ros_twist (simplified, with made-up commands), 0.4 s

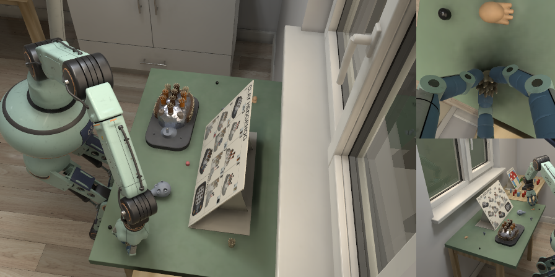R 299 -442 23, -24 3 -97, 96 -14 -24, 13, tips 0 -12 145, 13 6 146, -15 8 146. Base. Camera 583 -963 1210, -7 62 -78, 99 13 2

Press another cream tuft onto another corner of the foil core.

twist: {linear: {x: 0.000, y: 0.000, z: 0.000}, angular: {x: 0.00, y: 0.00, z: 0.00}}
gripper: {position: 0.000}
thumb: {thumb_x: 0.000, thumb_y: 0.000, thumb_z: 0.000}
index: {index_x: -0.001, index_y: 0.002, index_z: -0.002}
middle: {middle_x: 0.002, middle_y: -0.002, middle_z: -0.002}
cmd_vel: {linear: {x: 0.000, y: 0.000}, angular: {z: 0.000}}
